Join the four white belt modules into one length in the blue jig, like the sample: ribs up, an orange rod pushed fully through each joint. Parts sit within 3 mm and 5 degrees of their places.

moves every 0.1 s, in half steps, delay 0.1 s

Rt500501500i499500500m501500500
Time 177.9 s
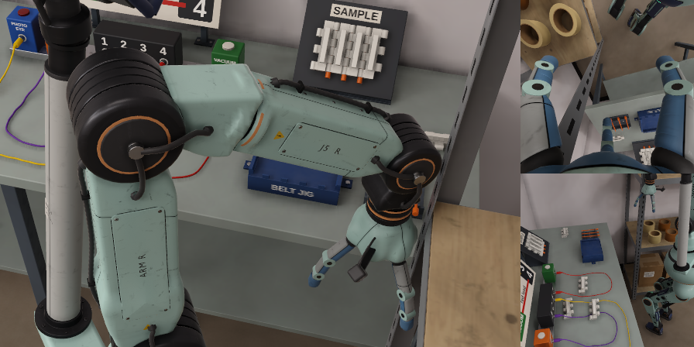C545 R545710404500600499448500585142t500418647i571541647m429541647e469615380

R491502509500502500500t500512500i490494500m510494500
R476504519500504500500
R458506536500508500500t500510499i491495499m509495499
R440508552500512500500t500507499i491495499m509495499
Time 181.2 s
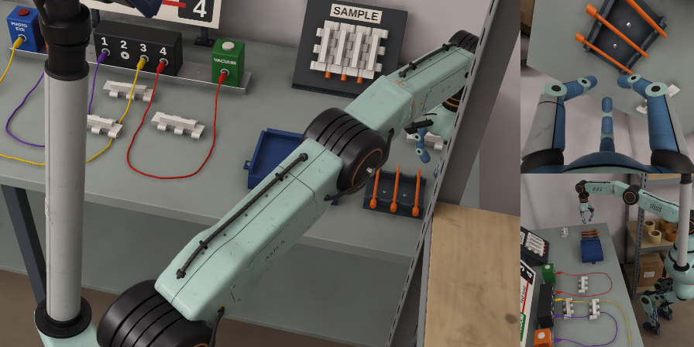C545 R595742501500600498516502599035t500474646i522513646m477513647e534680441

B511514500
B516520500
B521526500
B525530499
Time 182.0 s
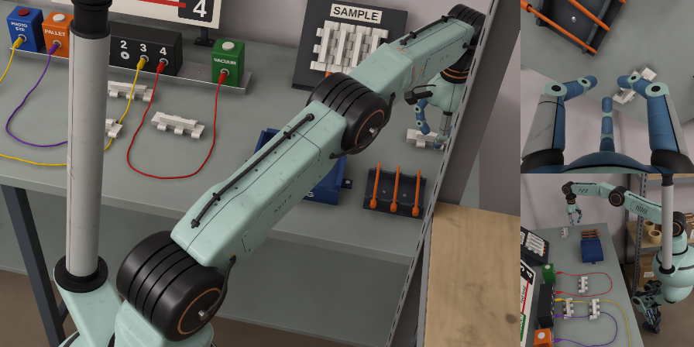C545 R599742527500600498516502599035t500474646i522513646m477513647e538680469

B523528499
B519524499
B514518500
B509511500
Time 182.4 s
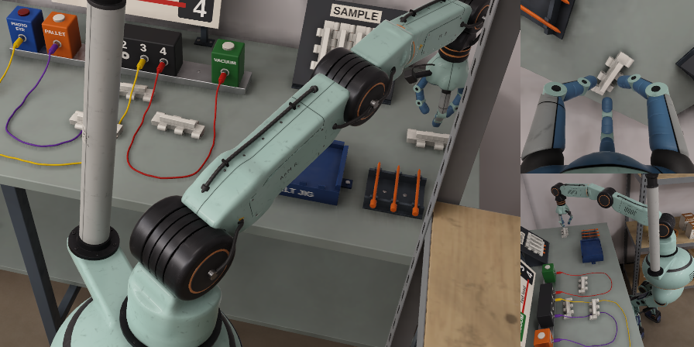C545 R601742542500600497516503599036t500474646i522513646m477513647e540680483

hold
hold
hold
R500498500
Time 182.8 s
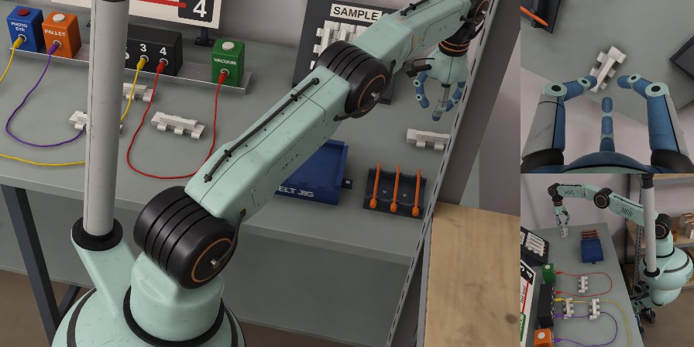C545 R601742544500600498516502599036t500474646i522513646m477513647e540680484

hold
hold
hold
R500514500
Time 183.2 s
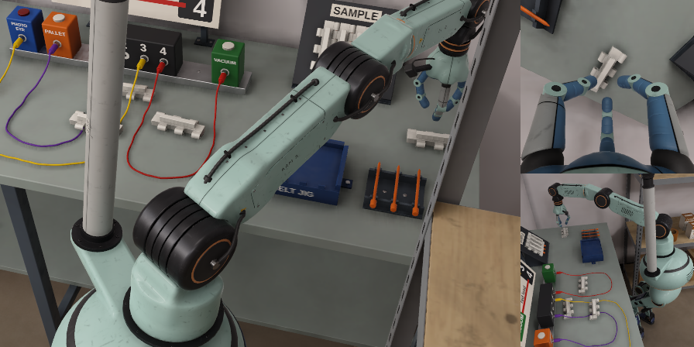C545 R601742544500600498516502599036t500474646i522513646m477513647e540680484

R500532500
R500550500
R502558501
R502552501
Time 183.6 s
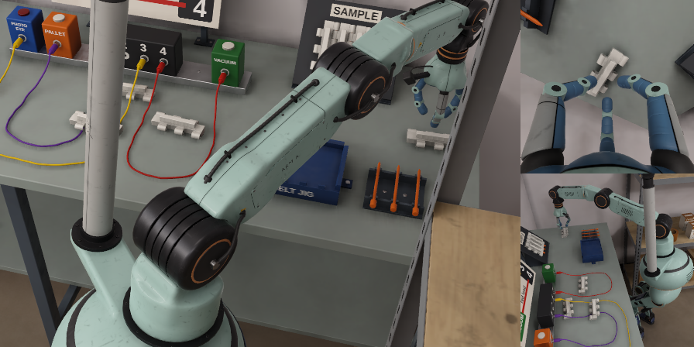C545 R601750544500600498516503599036t500474646i522513646m477513647e541681484

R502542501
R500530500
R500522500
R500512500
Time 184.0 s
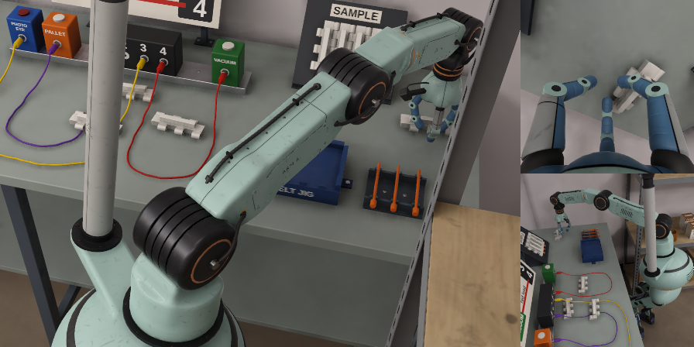C545 R601758544500600498516503599036t500474646i522513646m477513647e541684485

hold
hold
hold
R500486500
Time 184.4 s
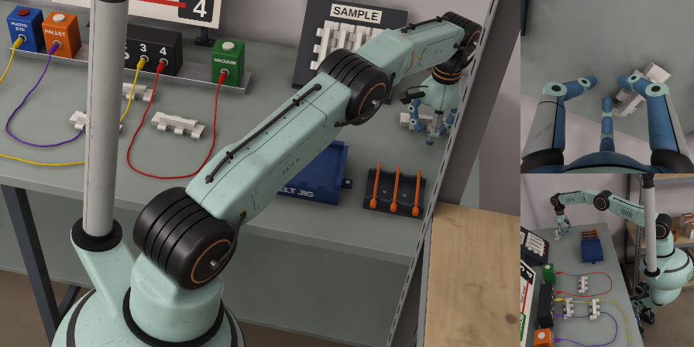C545 R601759544500600498516502599036t500474646i522513646m477513647e541684485

R499468502501500498500
R495452509504498497500
R488446518504496497500
R478460533504494497500
